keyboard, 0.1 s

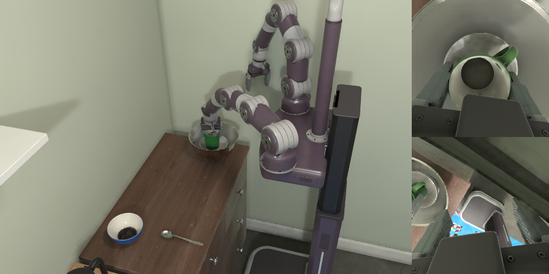R 206 1007 1785, -4 100 8, 92 0 40, 94. L -33 1217 1683, 1 92 38, 100 0 -1, 80. Camera 1349, -3 59 81, 100 5 0

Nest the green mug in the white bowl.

L> f8 x10
